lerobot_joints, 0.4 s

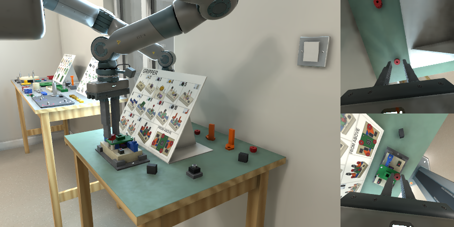R joints 80 8 -128 132 -126 70 -154, 297 -35 94, 0 0 -100, -95 -32 0, 23. L joints 75 27 -110 72 -96 61 -45, 670 205 43, 0 0 -100, -100 7 0, 40. Torso joints 917. Base. Camera -1 -801 367, 55 80 -25, 83 -56 0
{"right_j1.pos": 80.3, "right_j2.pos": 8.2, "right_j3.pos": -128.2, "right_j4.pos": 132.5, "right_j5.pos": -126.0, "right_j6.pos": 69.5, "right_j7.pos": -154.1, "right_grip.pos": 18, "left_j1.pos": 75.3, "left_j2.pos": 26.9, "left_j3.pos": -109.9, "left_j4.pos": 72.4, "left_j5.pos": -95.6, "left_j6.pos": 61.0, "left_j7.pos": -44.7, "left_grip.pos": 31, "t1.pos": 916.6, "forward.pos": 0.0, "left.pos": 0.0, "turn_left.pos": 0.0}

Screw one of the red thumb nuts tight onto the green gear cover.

{"right_j1.pos": 79.4, "right_j2.pos": 8.2, "right_j3.pos": -128.8, "right_j4.pos": 131.4, "right_j5.pos": -126.9, "right_j6.pos": 69.1, "right_j7.pos": -154.3, "right_grip.pos": 14, "left_j1.pos": 75.3, "left_j2.pos": 26.8, "left_j3.pos": -109.9, "left_j4.pos": 72.2, "left_j5.pos": -95.5, "left_j6.pos": 61.1, "left_j7.pos": -44.8, "left_grip.pos": 31, "t1.pos": 916.2, "forward.pos": 0.1, "left.pos": -0.1, "turn_left.pos": 0.0}
